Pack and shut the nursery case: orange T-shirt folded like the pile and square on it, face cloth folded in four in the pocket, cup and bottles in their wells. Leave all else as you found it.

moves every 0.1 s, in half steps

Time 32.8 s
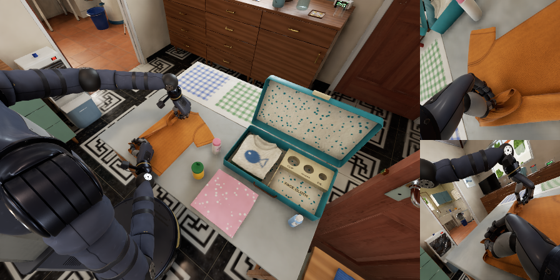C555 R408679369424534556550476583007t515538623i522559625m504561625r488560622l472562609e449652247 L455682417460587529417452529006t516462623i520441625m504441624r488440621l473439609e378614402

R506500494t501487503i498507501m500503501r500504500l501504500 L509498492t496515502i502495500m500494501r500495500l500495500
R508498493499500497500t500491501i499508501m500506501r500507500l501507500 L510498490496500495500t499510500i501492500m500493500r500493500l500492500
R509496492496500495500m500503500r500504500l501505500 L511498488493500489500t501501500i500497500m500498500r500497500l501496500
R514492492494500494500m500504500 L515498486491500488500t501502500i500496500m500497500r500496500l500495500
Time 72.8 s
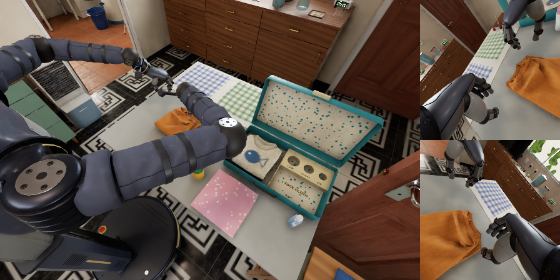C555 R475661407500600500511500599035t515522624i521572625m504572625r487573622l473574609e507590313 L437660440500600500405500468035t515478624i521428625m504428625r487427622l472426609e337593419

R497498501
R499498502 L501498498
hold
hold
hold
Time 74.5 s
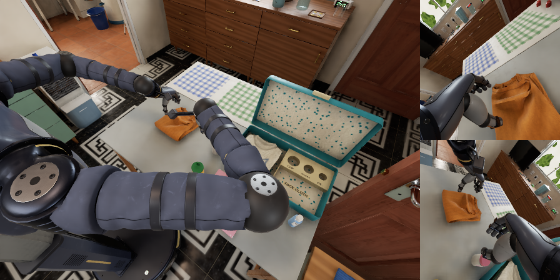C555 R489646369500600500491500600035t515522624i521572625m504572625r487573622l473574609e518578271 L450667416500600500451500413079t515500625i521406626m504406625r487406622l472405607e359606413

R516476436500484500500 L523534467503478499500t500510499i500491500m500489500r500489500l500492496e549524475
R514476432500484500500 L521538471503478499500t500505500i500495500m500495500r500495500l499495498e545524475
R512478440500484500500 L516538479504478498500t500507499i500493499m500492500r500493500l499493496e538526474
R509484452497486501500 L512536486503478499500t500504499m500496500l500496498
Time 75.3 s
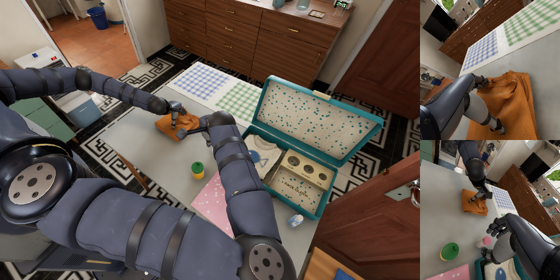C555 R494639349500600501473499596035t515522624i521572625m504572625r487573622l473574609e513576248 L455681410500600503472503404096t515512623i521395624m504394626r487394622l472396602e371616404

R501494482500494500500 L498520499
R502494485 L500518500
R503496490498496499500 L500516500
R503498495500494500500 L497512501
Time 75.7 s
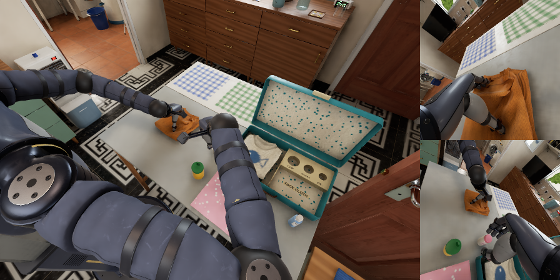C555 R495638345501600501469500595035t515522624i521572625m504572625r487573622l473574609e512576245 L455685410500600504472504404096t515512623i521394624m504393626r487394622l472396602e371618403

R502500497 L497508501
hold
hold
R499500502
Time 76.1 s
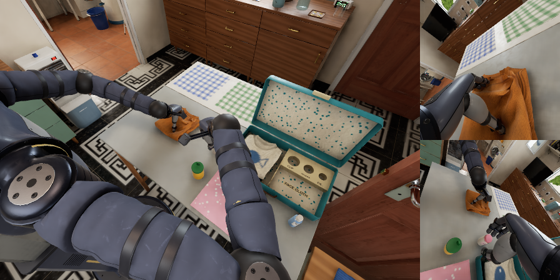C555 R495638345500600501468499595035t515522624i521572625m504572625r487573622l473574609e512576245 L455685410500600504472504404096t515512623i521394624m504393625r487394622l472396602e371618403

hold
hold
L500500500m500501499
R500500500
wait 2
L500504500m500501501
R500500500
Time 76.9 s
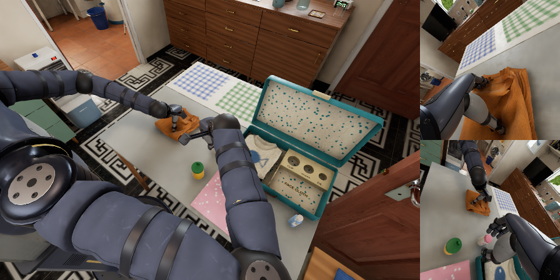C555 R495638345500600501468499595035t515522624i521572625m504572625r487573622l473574609e512576245 L455686410500600504472504404096t515513623i521394624m504394625r487394622l472396602e371618403

L501504498500508500500
L501502498500516500500
L498502499498520499500t500499500
L499502497498522499500e485488514
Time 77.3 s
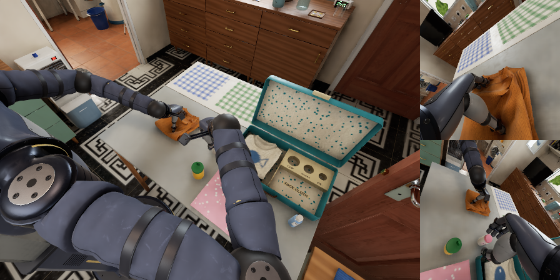C555 R495638345500600501468499595035t515522624i521572625m504572625r487573622l473574609e512576245 L455686410501600503463503407096t516512623i521394624m504394625r487394622l472396602e369617404

L500502496500522500500
L501502494500520500500t499500500
L501500494500520500500
L501500494500520500500
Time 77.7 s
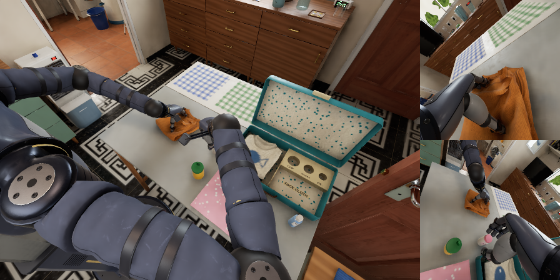C555 R495638345500600501468499595035t515522624i521572625m504572625r487573622l473574609e512576245 L455686408501600503450504414096t516512623i521394624m504394625r487394622l472396602e367615406

L500502493498520499500
L501502491498520499500
L500502488500520500500
L501504487500520500500
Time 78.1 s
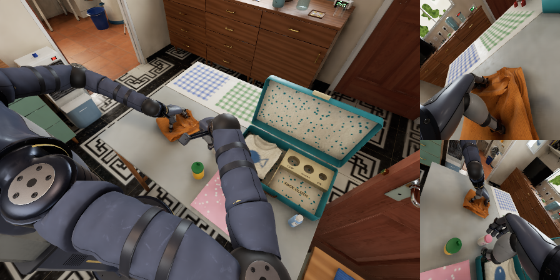C555 R495638345500600501468499595035t515522624i521572625m504572625r487573622l473574609e512576245 L456686407502600503437504422096t515512623i521394624m504394625r487394622l472396602e364614408

L501504487500520500500t499500499
L501502487500520500500e493490508
Le497490505
L499502497t500499500m500500501
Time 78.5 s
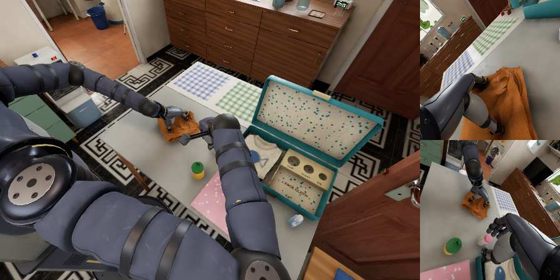C555 R495638345500600501468499595035t515522624i521572625m504572625r487573622l473574609e512576245 L456686404502600503428504430096t514511622i521394624m504394625r487394622l472396602e363613409

hold
Lt501497501
Lt501497501m501501500
Lt501497501
hold
Lt501499500
Lt501499500m501501500
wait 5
Lt501499500
hold
hold
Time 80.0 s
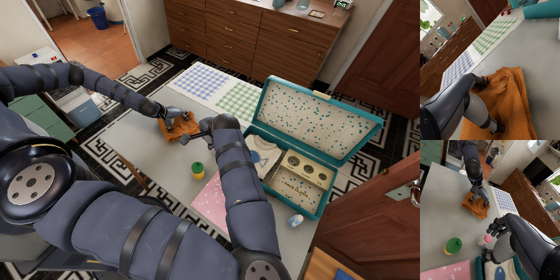C555 R495638345500600501468499595035t515522624i521572625m504572625r487573622l473574609e512576245 L456686404502600503428504431096t515509623i521394624m504393625r487394622l472396602e363613409

Lt501498501
hold
hold
Lt501499500m500502500
hold
hold
hold
hold
hold
hold
Lm501501501
hold
hold
hold
hold
Lm500501500
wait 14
L500502500500502500500
L501502498500512500500
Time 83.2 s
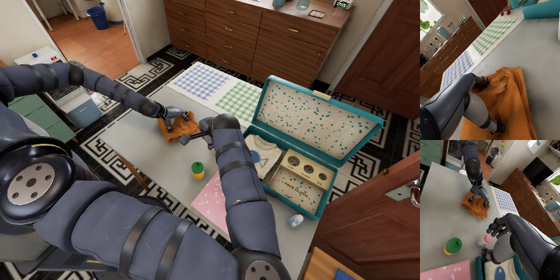C555 R495638345500600501468499595035t515522624i521572625m504572625r487573622l473574609e512576245 L456686404503600503428504431096t516509623i521394624m504394625r487394622l472396602e363613409

L501502494498520499500
L500502493498524499500
L500502493500526500500
L501502491500526500500t499499500
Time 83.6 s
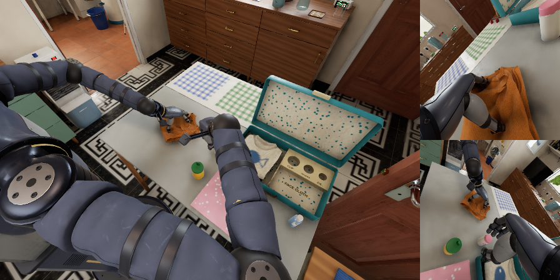C555 R495638345500600501468499595035t515522624i521572625m504572625r487573622l473574609e512576245 L456686402503600502417504444096t517508623i521394624m504394625r487394622l472396602e361611411

L501500491499526502500m501501500
L501500491499526502500
L501502491500526500500
L499502490500524500500t498500500e499482509
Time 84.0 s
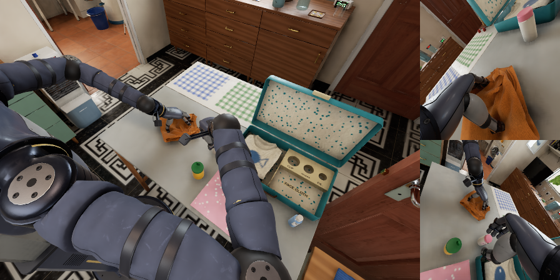C555 R495638345500600501468499595035t515522624i521572625m504572625r487573622l473574609e512576245 L456686400503600502408503461096t516507623i521394624m505394625r487394622l472396602e360608412

L500500493498524499500e504478509
R500500500 L500500493498526499500m499500500
L501500494501526498500m499499500
L502500492500524500500
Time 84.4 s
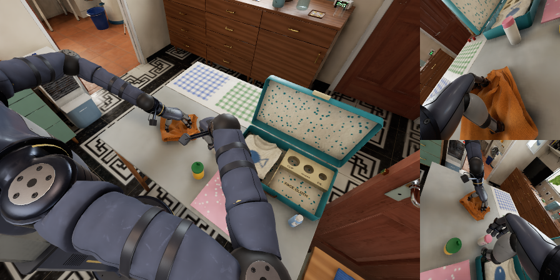C555 R495638345500600501468499595035t515522624i521572625m504572625r487573622l473574609e512576245 L456686399504600501402504479096t515507623i521394624m504394625r487394622l472396602e361604414

L501500491500524500500
L501500491500526500500
L500500493500526500500
L501498494500526500500
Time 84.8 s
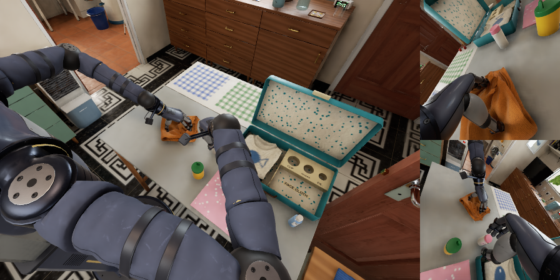C555 R495638345500600501468499595035t515522624i521572625m504572625r487573622l473574609e512576245 L456686397503600500400503497096t515508623i521394624m504394625r487394622l472396602e364598415

L501500491498526499500e534454501
L501500491498524499500
L500500493500524500500t500500501e545446494
Re501494503 L499500490500522500500e554442487
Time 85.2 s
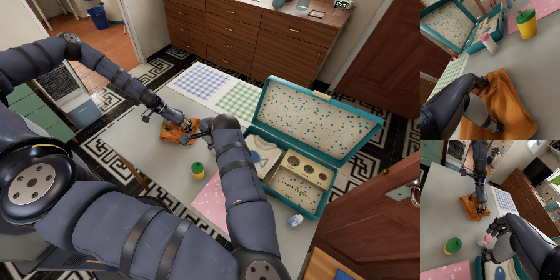C555 R495638345500600501468499595035t515522624i521572625m504572625r487573622l473574609e512576245 L456686395503600499401504516096t515508623i521394624m504394625r487394622l472396602e372587415

L504500493500518500500e520484493
L502500497500516500500t501500500e464550507
L496504495500522500500
R497500501498500499500 L496502495500526500500
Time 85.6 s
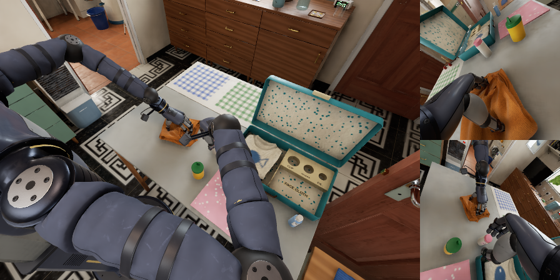C555 R495638345500600501468499595035t515522624i521572625m504572625r487573622l473574609e512575245 L457686394503600499405503530096t516508624i521394624m504394625r487394622l472396602e370592415

R500500500 L499500490500526500500
L499500490500524500500
L501500491498524499500t499500500
L500502493498524499500
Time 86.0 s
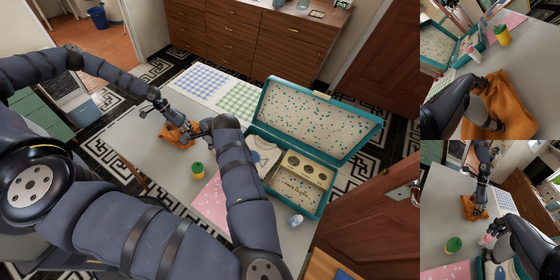C555 R495638345500600500468500595035t515522624i521572625m504572625r487573622l473574609e512575245 L457686392503600498412503547096t516509623i521394624m504394625r487394622l472396602e366600413

L498502492501524498500t499499500
L499500490501524498500
R500500500 L501502491500524500500
L502502492500524500500t499499500
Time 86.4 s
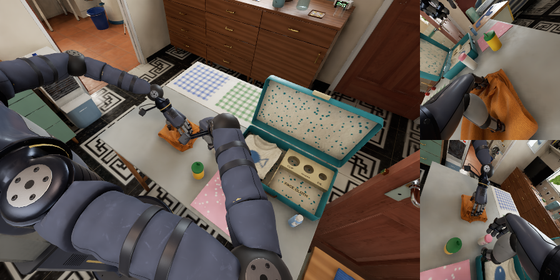C555 R495638345501600500468500595035t515522624i521572625m504572625r487573622l473574609e512575245 L456686390503600498422504562096t516508623i521394624m504394625r487394622l472396602e367604412

L502502492500524500500
L501500491500524500500
L501500491500524500500t498500500
L501502494500524500500
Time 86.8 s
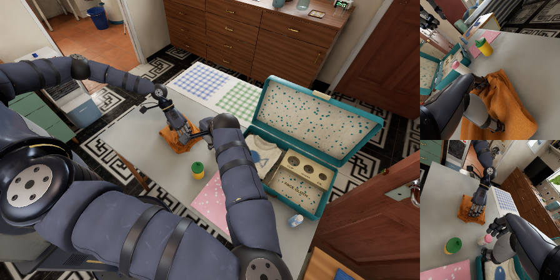C555 R495638345501600500468500595035t515522624i521572625m504572625r487573622l473574609e512575245 L457686388502600498434503575096t516508623i521394624m504394625r487394622l472396602e370607410

L501502494500524500500
L501500491500524500500
L501500491500524500500e522500490
L501502491500524500500t500499500e525498489
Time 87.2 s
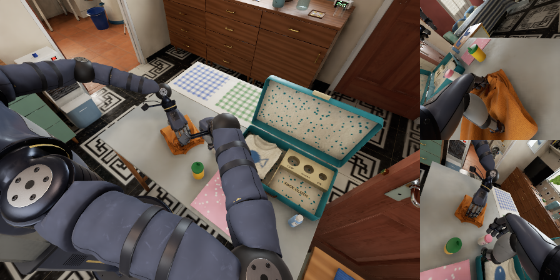C555 R495638345501600500468500595035t515522624i521572625m504572625r487573622l473574609e512575245 L457686386502600497449503586096t515509623i521394624m504394625r487394622l472396602e374608407

L501500491500524500500
L501500491500524500500
L500500493497524501500
L500500493497524501500
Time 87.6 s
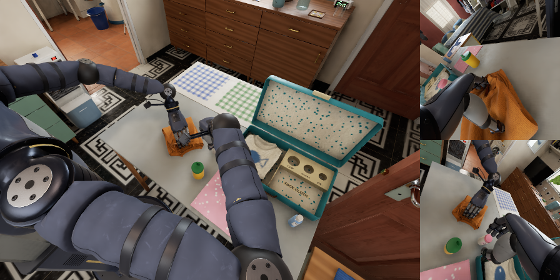C555 R495638345501600500468500595035t515522624i521572625m504572625r487573622l473574609e512575245 L457686385501600497465504594096t515509623i521394624m504394625r487394622l472396602e379608404

L500502493500524500500
L501502491500524500500
L501500491500524500500
L501500491500524500500
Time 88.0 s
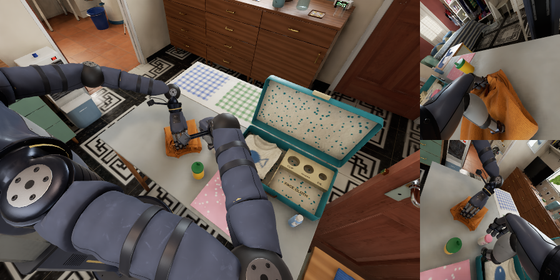C555 R495638345501600500468500595035t515522624i521572625m504572625r487573622l473574609e512575245 L457686383501600496482504598096t516509623i521394624m504394625r487394622l472396602e384609401

L502500492500524500500
L501500494500520500500
L500500496500512500500
hold
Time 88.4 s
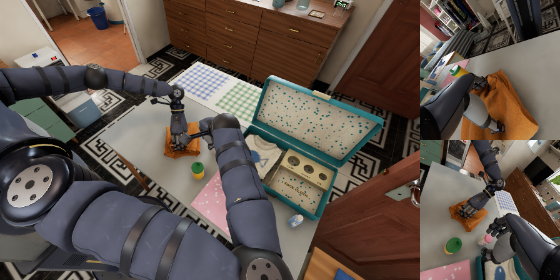C555 R495638345500600500468500595035t515522624i521572625m504572625r487573622l473574609e512575245 L457686381500600496496504600096t516509623i521394624m504394625r487394622l472396602e389609398

hold
hold
hold
L500502500
L499502502
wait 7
Lt500499500
hold
hold
Li500501500
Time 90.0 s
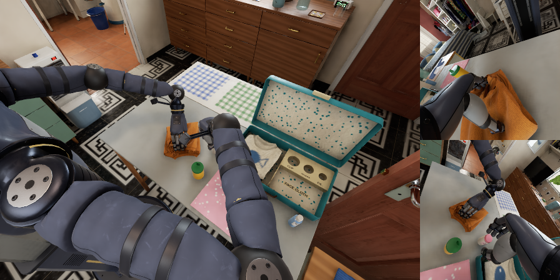C555 R495638345500600500468500595035t515522624i521572625m504572625r487573622l473574609e512575245 L457686382500600496496504600096t515508623i521394624m504394625r487394622l472396602e389609398

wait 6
Lt501499501
hold
hold
Li500499500
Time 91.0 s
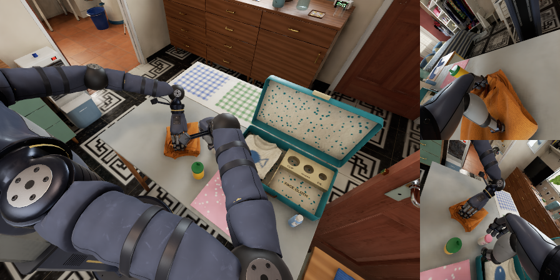C555 R495638345500600500468500595035t515522624i521572625m504572625r487573622l473574609e512575245 L457686382500600496496504600096t516508623i521395624m504394625r487394622l472396602e389609398

L500502500
hold
Li500501500
hold
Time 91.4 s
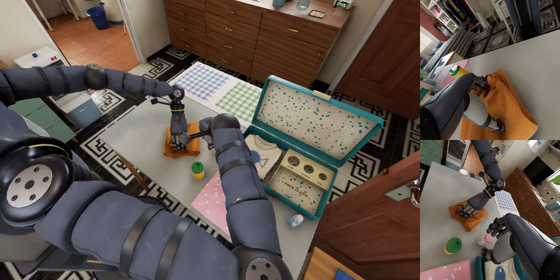C555 R495638345500600500468500595035t515522624i521572625m504572625r487573622l473574609e512575245 L457686382500600496496504600096t516508624i521394624m504394625r487394622l472396602e389609398

L500492500t500498500i500502501m500502500r500501500l500501501
L498476499e496482514
L498466499500498500500t499497500i500503501m500503500r500503500l500502501
L498462499500496500500t499501501
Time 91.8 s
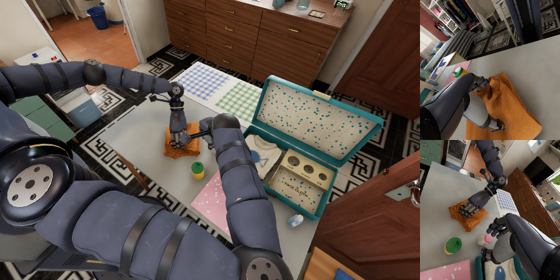C555 R495638345500600500468500595035t515522624i521572625m504572625r487573622l473574609e512575245 L457681381500600497496503600094t516506624i521397625m504396625r487396622l473399604e388606400

L498466499t499501501i500503501m500503500r500503500l499501501
L502468501500496500500
L499472502500490500500t500497500m500501500r500503500l499500500
L495474504500478500500t500489502i500506501m500502500
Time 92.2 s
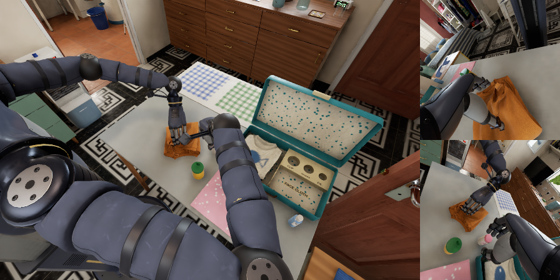C555 R495638345500600500468500595035t515522624i521572625m504572625r487573622l473574609e512575245 L457675382500600497491503600093t515506625i521399626m504398625r487398622l472400605e385602404

L490476506500468500500t500497500i500503500m500505500r500504500l500502501
L486478508500464500500t500501499m500501500e455478534
L483478509499464502500t500493500i500502500m500503500r500504500l500503502e454478531
L482478515499466502500t500500499i500501499m500503500l501500500e452482528
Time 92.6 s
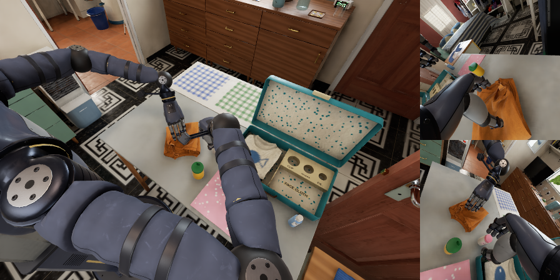C555 R495638345500600500468500595035t515522624i521572625m504572625r487573622l473574609e512575245 L454669384500600497464503593081t515499625i521404626m504402625r487403622l472402606e375598411

L478480517502466501500t500498499i500503499m500505500r500503500l501503501e450480527
L475480520502466501500t500502499i500502499m500504500r500502500l500502501
L471480518500466500500t500496500i500502500m500502500r500504500l500504502
L469482517500466500500t500487501i500507501m500504500r500503500
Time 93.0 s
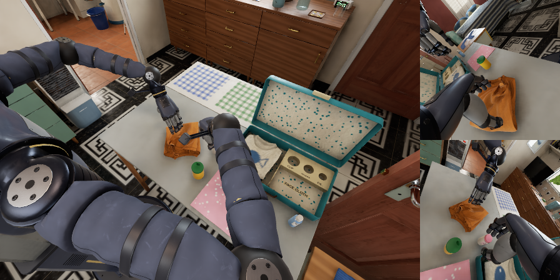C555 R495638345500600500468500595035t515522624i521572625m504572625r487573622l473574609e512575245 L448665388500600498441502581076t515498624i521407625m504406625r487407622l472406607e363594416

L471482518502466501500t500497500i500504500r500503500l500501500
L472482516502466501500t500494500i500504500r500502500l500502501
L472482516500466500500t500487499i500508500m500505500r500504500l500503501e455464513
L472484516500464500500t500499500i500501500m500501500
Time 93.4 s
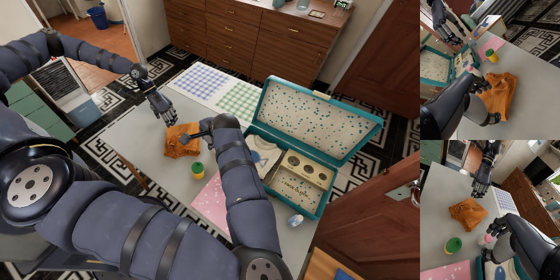C555 R495638345500600500468500595035t515522624i521572625m504572625r487573622l473574609e512575245 L442661391500600499422501563057t515485624i521415626m504411625r487411621l473409608e353588419

L475484515502464501500t500493500i500506500m500505500r500504500l500504501
L479486513502466501500t500507500i500499500m500503500
L481486510500466500500t500504500i500501500m500504500r500503500l500502500
L479486509500466500500l500501500
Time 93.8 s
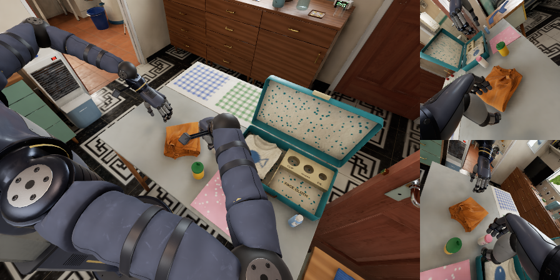C555 R495638345500600500468500595035t515522624i521572625m504572625r487573622l473574609e512575245 L438658394500600500409500540059t515490625i521416626m504415625r487414621l473412609e346580421

L479484509500466500500t500501500i500501500m500502500r500502500l500502500e477462500
L479484509499464502500
L481484505499464502500t500498500r500502500l500502500
L481486505499466502500t500489499i500505500m500503500
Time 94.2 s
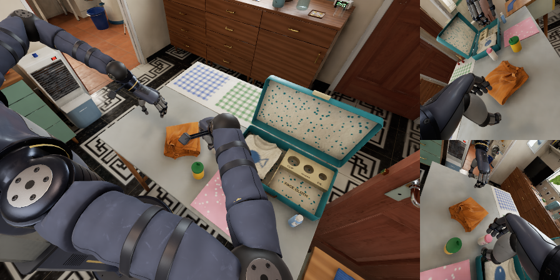C555 R495638345500600500468500595035t515522624i521572625m504572625r487573622l473574609e512575245 L433655396500600500401500516058t515489625i521417626m504417625r487416622l473415609e340574421

L481484505500466500500t500498500i500501500m500501500r500503500l500502500
L479486504500464500500t500490499i500506499m500504499r500502500
L478486501500464500500t500502500i500501500m500502500r500502500l500502500
L480486502500466500500
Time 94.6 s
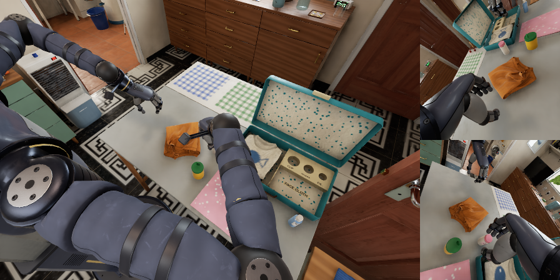C555 R495638345500600500468500595035t515522624i521572625m504572625r487573622l473574609e512575245 L429652396500600500401500489047t515483624i521421625m504420625r487419622l473417609e333577421

L482484503500466500500t500503500i501500500m500501500r500502500l500502500e483508497
L483484502500464500500i500501500r500502500e489504498
L483486502500464500500t500498500r500503500l500502500
L483488502500466500500t500491499i500504500m500502500r500502500
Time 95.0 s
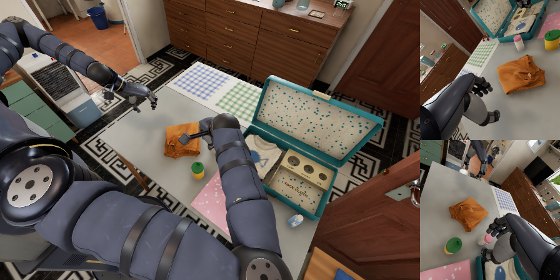C555 R495638345500600500468500595035t515522624i521572625m504572625r487573622l473574609e512575245 L425648397501600500407500464048t515484624i521422625m504421625r487421622l473419609e330579420

L482486499500466500500t500499500i500501500m500500501r500502500l500502500
L480488498500466500500t500491499i500506499m500503500
L485490498502474501500t500503501i500501500m500502500r500501500
L491496499501488503500
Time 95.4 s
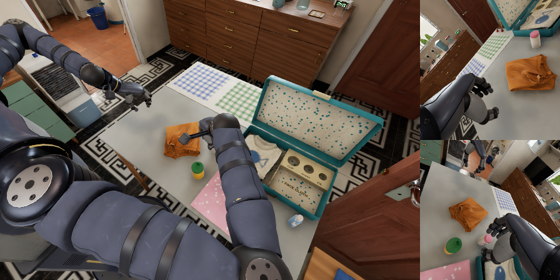C555 R495638345501600500468500595035t515522624i521572625m504572625r487573622l473574609e512575245 L421646397501600500417501445040t515479624i521426625m504423625r487423622l473421609e330581420

L498500499499496502500i500498500
Lt500502500i500499500
hold
L516506484500506500500t500497499i500501500r500503500l500503500
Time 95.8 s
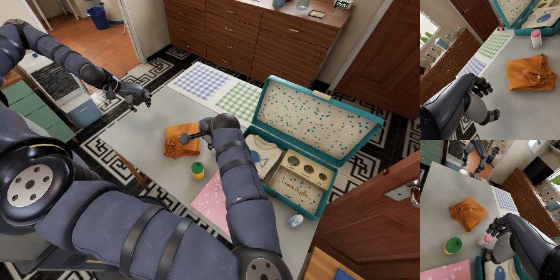C555 R495638345500600500468500595035t515522624i521572625m504572625r487573622l473574609e512575245 L422646397500600500417500444043t515482624i521424625m504424625r487423622l473421609e330581420

L545520454500516500500t501490499i500504500m500502500e564510505
L566528434500522500500t500496500m500505500r500504500l500504500e594518501
L574528432500522500500t500495500m500502500e596522498
L569528433500522500500t501486497i500508499m500505499r500504500l500504500e588528491
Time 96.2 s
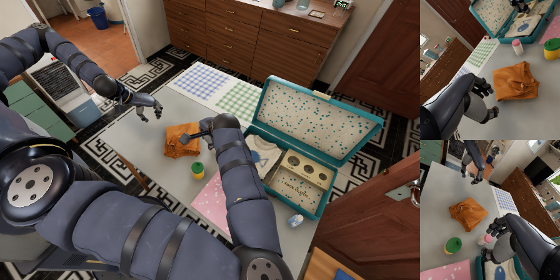C555 R495638345500600500468500595035t515522624i521572625m504572625r487573622l473574609e512575245 L436652383500600500409500458033t515475624i521428625m504427625r488427622l473425609e347584420

L560528436500522500500t500499500i500501500m500501500e581524487
L556528443501522498500t500492498i500506499m500504499r500504500l500505500e572524484
L555534453501522498500t499505502i500501501m500502501r500503500l500503500e563520483
L552536458498522499500t499501502i500503501m500504501r500504500l500504500
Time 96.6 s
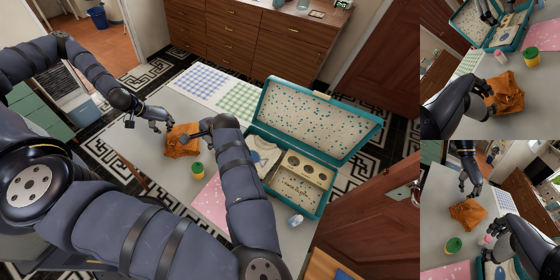C555 R495638345501600500468500595035t515522624i521572625m504572625r487573622l473574609e512575245 L447658373500600500404500471022t516469623i521434625m504430625r488431622l473430609e363589417

L546538460498522499500t499503502i500502501m500504501r500503500
L537542464500522500500t500498500i500504500m500505500r500504500l500504500
L532542468501522498500t500495499i500503499m500501499r500503500
L534544473501518498500t501488497i500507498m500503499
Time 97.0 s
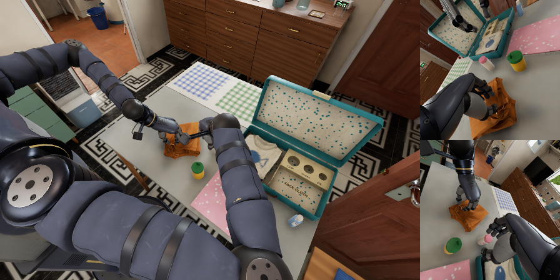C555 R495638345501600500468500595035t515522624i521572625m504572625r487573622l473574609e512575245 L456668364500600500401500489017t515468624i521437625m504435625r488436622l473434609e373594413

L536546482t500498500i500502500m500501500
L534550490t501495498i500504499m500503499e529528478
L528550495498500499500t500506501i500497501m500501500
L519544499
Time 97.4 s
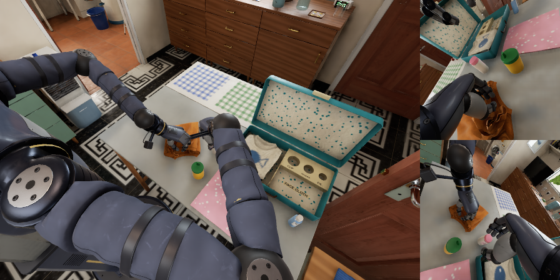C555 R495638345500600500468500595035t515522624i521572625m504572625r487573622l473574609e512575245 L463679362500600500400500492012t516466623i521439625m504437624r488437622l473434609e379600408

L507536500m500500501
L500528500
L497524501
L500518500
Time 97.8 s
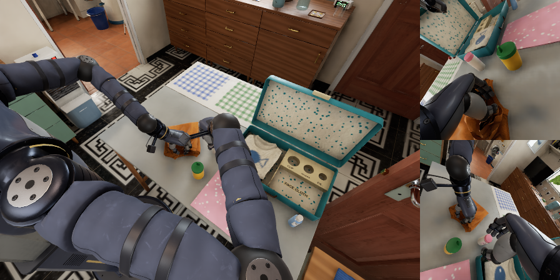C555 R495638345500600500468500595035t515522624i521572625m504572625r487573622l473574609e512575245 L464684362500600500400500492017t515469624i521437625m504437625r488437622l473434609e380605406

L500512500
L498506499t500503500i500497500m500497500r500497500l500497500
L496504500
L496502500t500506500i500494500m500494500r500494500l500495500
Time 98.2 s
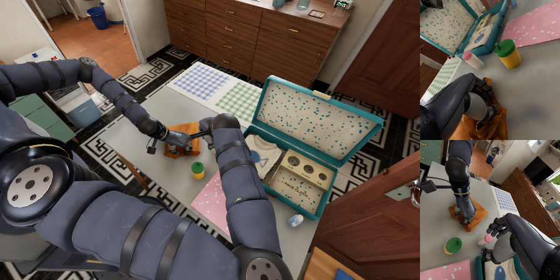C555 R495638345500600500468500595035t515522624i521572625m504572625r487573622l473574609e512575245 L463686362500600500400500492021t515471624i521435625m504435625r488434622l473432609e379607405

L494498499
L491498499t500507500i500494500m500494500r500494500l500494500
L490498501
L489500498t500506500i500494500m500494500r500494500l500494500
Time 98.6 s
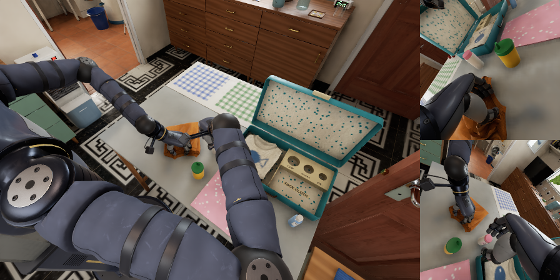C555 R495638345500600500468500595035t515522624i521572625m504572625r487573622l473574609e512575245 L462686362500600500400500491035t515478624i521428625m504428625r488427622l473425609e378607406

L489500496
L488500497t500506501i500494500m500494500r500494500l500494500
L491500499
L491502499t500507500i500494500m500494500r500494500l500494500
